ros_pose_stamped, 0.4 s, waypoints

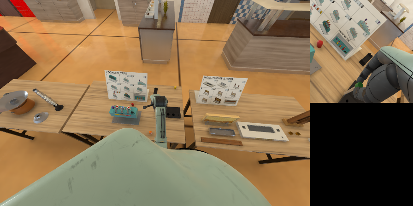R 358 446 170, 1 0 -100, 47 88 0, 2, tips 20 39 148, 22 68 150, 8 52 82, -13 48 73. Base. Head 53 55. Camera 74 57 902, 34 46 -82, 80 -60 0
pose: {position: {x: 0.3581, y: 0.4458, z: 0.1705}, orientation: {x: 0.243, y: 0.970, z: 0.002, w: 0.003}}
gripper: {position: 0.0025}
thumb: {thumb_x: 0.0196, thumb_y: 0.0385, thumb_z: 0.1483}
index: {index_x: 0.0220, index_y: 0.0678, index_z: 0.1498}
middle: {middle_x: 0.0081, middle_y: 0.0524, middle_z: 0.0822}
ring: {ring_x: -0.0134, ring_y: 0.0485, ring_z: 0.0734}
base: {forward: 0.0000, left: 0.0000, turn_left: 0.000}
head: {pan: 0.926, tilt: 0.960}

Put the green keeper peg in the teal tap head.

pose: {position: {x: 0.2811, y: 0.4744, z: 0.2302}, orientation: {x: 0.197, y: 0.980, z: 0.001, w: -0.001}}
gripper: {position: 0.0000}
thumb: {thumb_x: 0.0214, thumb_y: 0.0523, thumb_z: 0.1445}
index: {index_x: 0.0243, index_y: 0.0538, index_z: 0.1448}
middle: {middle_x: 0.0081, middle_y: 0.0525, middle_z: 0.0781}
ring: {ring_x: -0.0134, ring_y: 0.0497, ring_z: 0.0689}
base: {forward: -0.0001, left: 0.0000, turn_left: 0.000}
head: {pan: 0.924, tilt: 0.960}
